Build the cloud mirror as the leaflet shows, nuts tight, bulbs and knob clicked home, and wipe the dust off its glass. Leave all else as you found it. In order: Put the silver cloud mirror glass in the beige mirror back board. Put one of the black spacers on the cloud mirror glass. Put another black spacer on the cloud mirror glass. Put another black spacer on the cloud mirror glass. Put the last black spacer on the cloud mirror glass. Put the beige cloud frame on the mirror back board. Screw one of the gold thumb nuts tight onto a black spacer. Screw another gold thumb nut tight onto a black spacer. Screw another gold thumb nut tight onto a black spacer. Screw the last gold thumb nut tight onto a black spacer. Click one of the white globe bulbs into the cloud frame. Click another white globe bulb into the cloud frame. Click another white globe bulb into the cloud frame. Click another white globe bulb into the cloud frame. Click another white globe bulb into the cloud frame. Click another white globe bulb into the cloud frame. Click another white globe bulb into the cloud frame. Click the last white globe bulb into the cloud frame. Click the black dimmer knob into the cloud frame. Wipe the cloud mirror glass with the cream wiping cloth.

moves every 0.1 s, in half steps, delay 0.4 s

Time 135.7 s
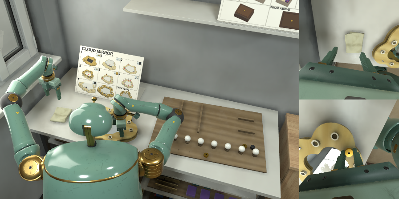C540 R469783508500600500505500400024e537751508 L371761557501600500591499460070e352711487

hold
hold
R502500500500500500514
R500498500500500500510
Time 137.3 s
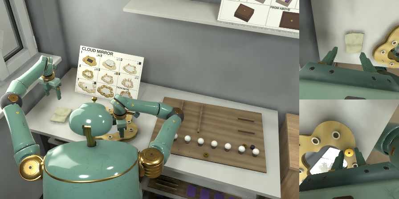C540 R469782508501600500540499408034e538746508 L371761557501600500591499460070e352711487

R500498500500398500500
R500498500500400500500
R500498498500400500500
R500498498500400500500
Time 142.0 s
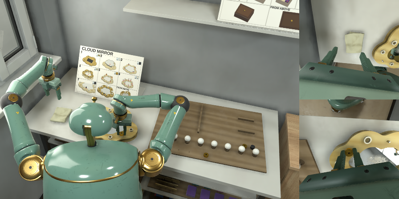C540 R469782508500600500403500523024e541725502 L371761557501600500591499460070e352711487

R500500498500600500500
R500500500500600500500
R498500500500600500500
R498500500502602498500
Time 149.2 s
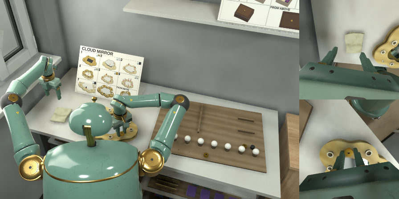C540 R469783508500600500421500439028e541722501 L371761557501600500591499460070e352711487

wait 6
R500500498500522500500
R500500498502546500500
R500500498502572500500
R500500498500592500500
R500500498500598500500
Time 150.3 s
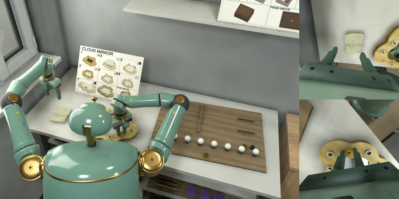C540 R469783508500600499420500440025e541722501 L371761557501600500591499460070e352711487

R500498498500600500497
R500498498500602500500
R500498498500602500500
R500498498500600502500
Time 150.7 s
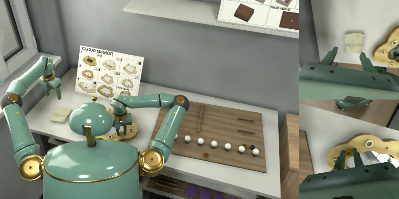C540 R469783508501600500400501495024e541723502 L371761557501600500591499460070e352711487

R498498498500600502500
R498498498500600500500
R498498500500600500500
R498500500502600500500
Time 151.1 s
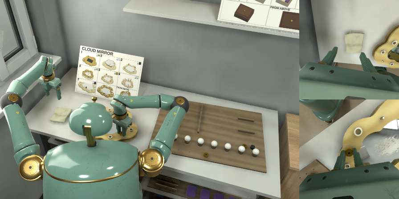C540 R469783508501600500425501566024e541726503 L371761557501600500591499460070e352711487

R498500500502600500500
R498500500500602500500
R498500500500602500500
R498500500502600500500
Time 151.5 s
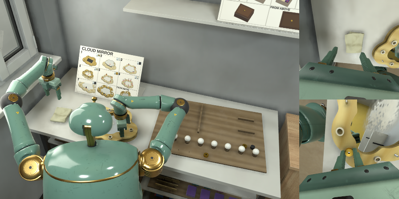C540 R469783508500600499491501600024e541729504 L371761557501600500591499460070e352711487

R498500500502600500500
R498500500502602500500
R500500500502600500500
R500500500502600502500
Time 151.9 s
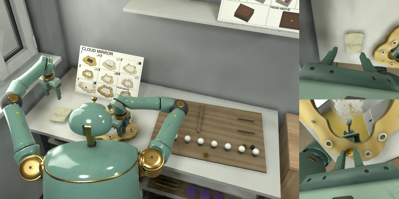C540 R469783508501600500570500572024e541733505 L371761557501600500591499460070e352711487

R500500500500600500500
R500500500500602500500
R500500500502602500500e494530506
R500500500502600500500
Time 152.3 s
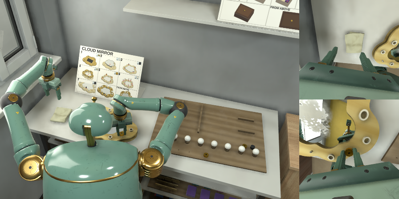C540 R469783508501600500599499513024e541737506 L371761557501600500592499460070e352711487

R500500498500600500500
R500500498500602500500
R500500498500602500500
R500500498500600500500
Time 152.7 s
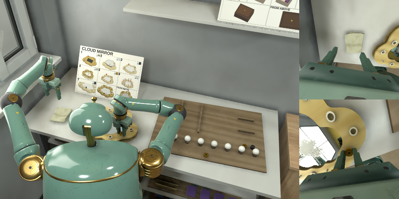C540 R469783508500600500574500433024e540743507 L371761557501600500591499460070e352711487

R500500498500596500500
R500500498500578500500
R500500498500556500500
R500500498500530500500
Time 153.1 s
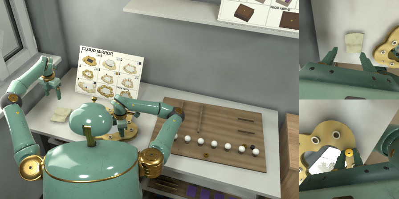C540 R469783508500600500515500401024e539747508 L371761557501600500591499460070e352711487

hold
hold
R500500498500500500500
hold
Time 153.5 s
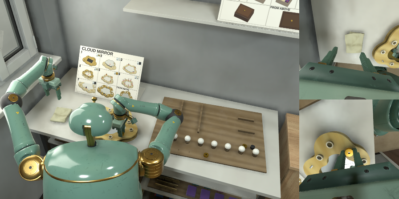C540 R469783508501600500463500407024e537752508 L371761557501600500591499460070e352711487

hold
R500500498500500500509
R500498498500496500500
R500498498500478500500
R500498498500456502500
R500498498500430502500
R500498500500410500500
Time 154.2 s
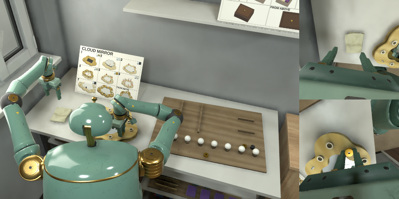C540 R469783508501600500462500408029e537752508 L371761557501600500591499460070e352711487

R500498500500402500500
R500498498500400500500
R500498498500400500500
R500498500500398500500
